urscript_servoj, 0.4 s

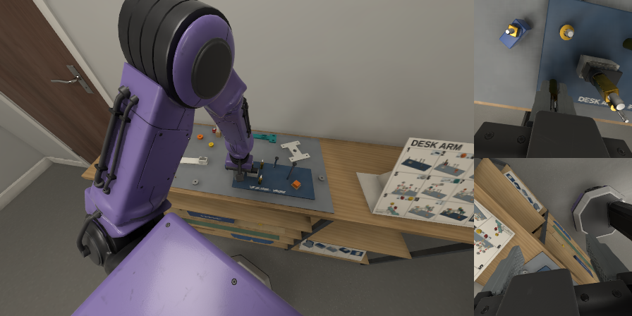R joints 161 73 45 116 69 131 -93, 391 -335 301, 0 0 -100, -99 10 0, 94. L joints 149 -10 -1 125 28 -29 17, 408 229 52, 0 0 -100, 40 -91 0, 13. Torso joints 705. Base. Head 34 52. Camera 113 42 615, 52 34 -78, 56 -83 0
servoj([2.8157, 1.2663, 0.7842, 2.0255, 1.1997, 2.2929, -1.6228]) # right
rq_move(0) # right
servoj([2.6031, -0.1664, -0.0092, 2.1809, 0.4823, -0.5097, 0.3031]) # left
rq_move(220) # left
set_torso([0.705])
set_base([0.000, 0.000, 0.0000])
set_head([0.5892, 0.9013])

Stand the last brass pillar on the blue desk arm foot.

servoj([2.8170, 1.2672, 0.7838, 2.0263, 1.1988, 2.2946, -1.6235]) # right
servoj([2.5927, -0.1658, -0.0076, 2.1807, 0.4805, -0.4965, 0.2993]) # left
rq_move(188) # left
set_base([0.000, 0.000, -0.0003])
